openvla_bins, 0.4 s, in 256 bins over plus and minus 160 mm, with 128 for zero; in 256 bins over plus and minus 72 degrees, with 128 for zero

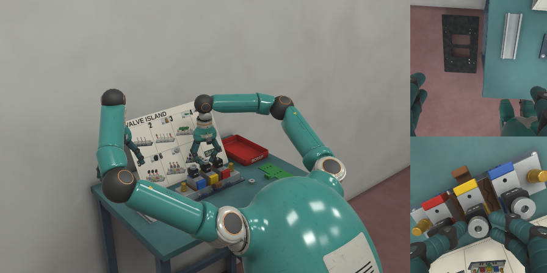R 1 91 1822, 3 90 44, -96 14 -23, 27, tips 0 -23 145, 12 21 146, -12 21 146. L -270 102 1514, 3 90 44, 79 -29 54, 126, tips 0 75 145, 12 -74 147, -12 -74 147. Base. Camera 1007, -3 -90 -44

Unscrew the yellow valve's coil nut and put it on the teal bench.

128 128 128 130 205 165 56 128 128 129 128 129 128 128 129 128 128 128 128 128 128 128 255 128 128 128 128 128 128 128 128 128 128 128 128
